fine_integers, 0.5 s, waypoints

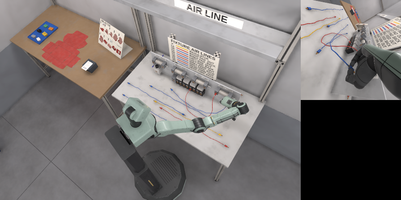R 761 -115 188, 37 15 -92, -22 97 7, 1, tips 23 41 129, 25 68 131, 8 54 76, -14 52 67. Base. Camera -90 -609 1925, 20 48 -86, 79 -59 -15
76055,-11524,18786,-2901,27252,1617,107,2267,4109,12905,2488,6836,13070,829,5416,7593,-1350,5237,6672,0,0,0

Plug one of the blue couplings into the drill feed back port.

74915,-5449,18769,-4050,27164,1872,0,2345,4711,12614,2585,6230,12757,831,5414,7603,-1348,5241,6664,1698,-69,-864
